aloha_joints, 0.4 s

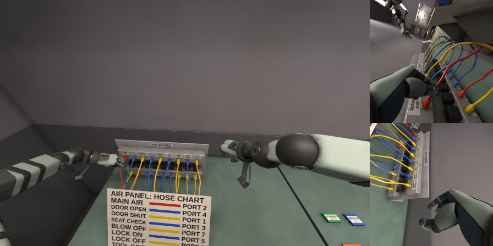R joints 141 42 58 127 49 9 -59, 489 -129 1190, 34 -21 -92, 68 73 8, 17, tips 12 18 104, 13 60 105, 5 36 62, -8 34 55. L joints 121 68 24 77 0 -57 -132, 505 390 1030, 36 -23 -91, -9 96 -28, 0, tips 12 -35 106, 13 -47 107, 5 -37 58, -8 -35 51. Torso joints 842. Base. Camera 143 11 1592, 81 9 -58, 11 -99 0
[2.113, 1.183, 0.425, 1.348, 0.004, -1.001, -2.304, 0.00, 0.012, -0.035, 0.106, 0.013, -0.047, 0.107, 0.005, -0.037, 0.058, -0.008, -0.035, 0.051, 2.462, 0.726, 1.019, 2.211, 0.857, 0.163, -1.034, 0.21, 0.012, 0.018, 0.104, 0.013, 0.060, 0.105, 0.005, 0.036, 0.062, -0.008, 0.034, 0.055, 0.842, 0.000, 0.000, 0.000]

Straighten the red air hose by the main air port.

[2.102, 1.156, 0.425, 1.305, 0.006, -1.062, -2.297, 0.00, 0.013, -0.046, 0.103, 0.014, -0.038, 0.105, 0.005, -0.037, 0.058, -0.008, -0.035, 0.051, 2.463, 0.726, 1.020, 2.213, 0.858, 0.163, -1.032, 0.21, 0.013, 0.019, 0.104, 0.013, 0.060, 0.105, 0.005, 0.036, 0.061, -0.008, 0.034, 0.055, 0.842, 0.000, 0.000, 0.000]
